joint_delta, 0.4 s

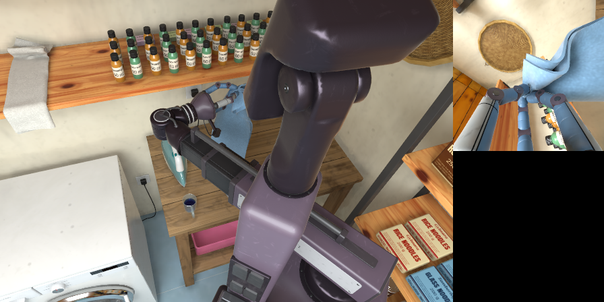R joints -75 80 67 -92 -105 -31, 411 445 622, 86 -50 4, 45 74 -50, 7, tips 0 -8 145, -6 9 139, -17 -3 147. Torso joints 973. Camera -288 156 1250, 59 25 -77, 44 -90 4

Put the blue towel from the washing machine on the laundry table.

R625504505518533510533t500528479i480476473m546486460
